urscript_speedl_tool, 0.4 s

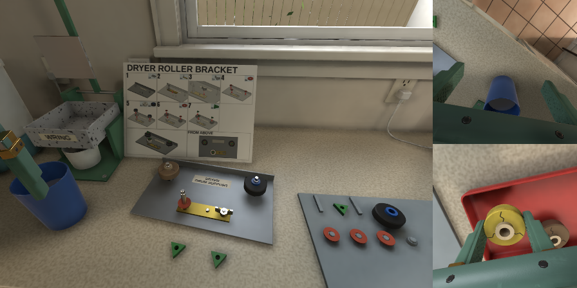R 777 365 218, 0 100 0, 100 1 -5, 50. L -292 203 160, 0 100 0, -95 0 -31, 110. Base. Head -18 36. Camera 1329, 0 59 81, 100 0 0

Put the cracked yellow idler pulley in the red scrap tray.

speedl(in_tool([0.000, -0.001, 0.053, 0.00, 0.00, 0.00]), a=5) # right
rq_move(161) # right
speedl(in_tool([0.000, 0.000, 0.000, 0.00, 0.00, 0.00]), a=5) # left
rq_move(0) # left
set_base([0.000, 0.000, 0.000])
set_head([0.00, 0.00])
